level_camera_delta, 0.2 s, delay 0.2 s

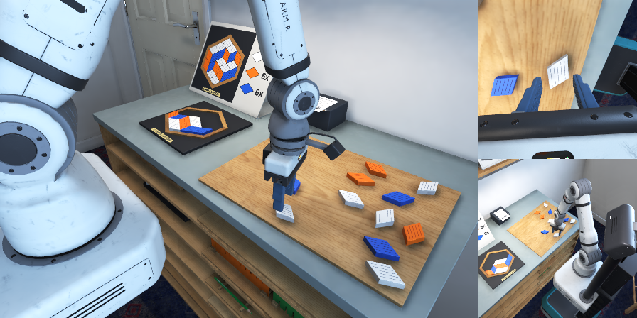R 86 412 487, -1 100 0, -48 0 -88, 45. Base. Camera 466, -1 54 84, 100 2 0

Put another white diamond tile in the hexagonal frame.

R503523497500501499500 B500500500
